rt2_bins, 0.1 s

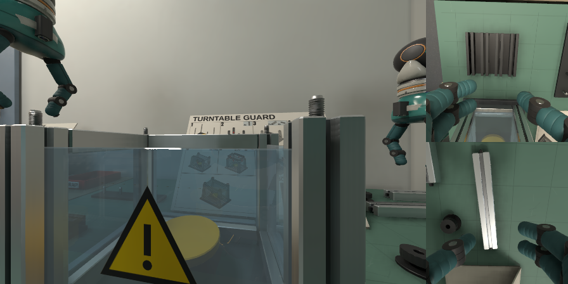R 355 -561 131, 0 0 -100, -92 38 0, 46, tips 0 -32 145, 12 31 146, -12 31 146. L 498 194 236, -1 0 -100, 88 -48 -1, 43, tips 0 31 145, 12 -30 146, -12 -30 146. Base. Head -17 0. Camera 187 -27 173, 96 -30 0, -30 -96 0

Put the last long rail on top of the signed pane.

0 130 124 116 128 128 128 163 128 128 128 128 128 128 128 128 128 128 128 128 128 128 128 167 128 128 128 128 128 128 128 128 128 128 128 128 128 128
